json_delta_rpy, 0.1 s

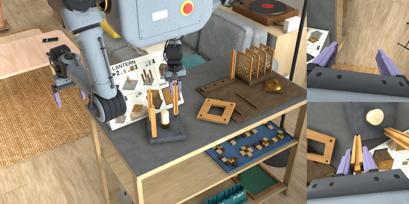R 224 -196 1002, 0 0 -100, 37 93 0, 25. L 275 280 1109, 0 0 -100, 0 100 0, 94. Base. Camera -991 533 1966, 72 -36 -59, -48 -87 -5

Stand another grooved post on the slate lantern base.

{"right": {"position": {"x": -0.3, "y": -0.1, "z": -1.3}, "grip": 0.00}}
